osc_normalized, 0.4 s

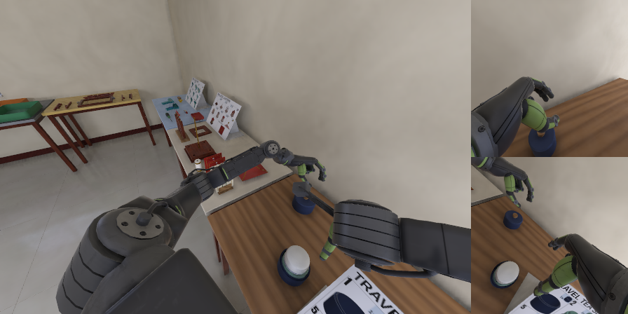R 384 9 298, 1 -2 -100, 99 -17 1, 94, tips 15 -8 124, 24 101 126, 7 101 125, -10 41 65, -22 40 58. L 607 136 241, 1 -63 -78, -86 39 -33, 39, tips 15 -21 124, 24 -74 125, 6 -75 125, -10 -40 65, -21 -39 59. Base. Camera 86 63 694, 56 55 -62, 70 -72 0

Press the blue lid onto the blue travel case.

[0.072, -0.520, 0.183, 0.002, -0.012, -0.187, -0.96, 0.000, 0.000, 0.000, 0.000, 0.000, 0.000, 0.000, 0.000, 0.000, 0.000, -0.010, 0.004, -0.002, -0.007, 0.005, 0.145, 0.032, -0.230, 0.443, 0.005, 0.006, 0.09, 0.000, 0.000, 0.000, 0.000, 0.000, 0.000, 0.000, 0.000, 0.000, 0.000, 0.000, 0.000, 0.000, 0.000, 0.000, 0.000, 0.000, 0.000]
